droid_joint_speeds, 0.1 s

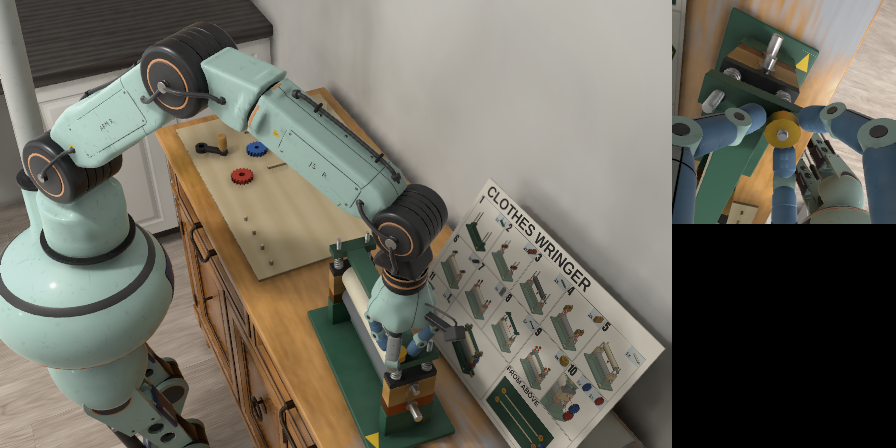R joints 58 41 71 3 66 132, 329 -516 215, 0 0 -100, -98 19 0, 27, tips 0 -23 146, 17 10 146, -18 11 146. Torso joints 322. Base. Camera -50 -1070 1061, 33 67 -67, 90 -44 1

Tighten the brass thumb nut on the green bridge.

[0.00, 0.00, 0.01, 0.00, -0.01, -2.20, 0.79, 0.000, -0.014, 0.001, 0.022, 0.019, 0.000, -0.021, 0.006, -0.001, 0.000, 0.000, 0.000, 0.00]
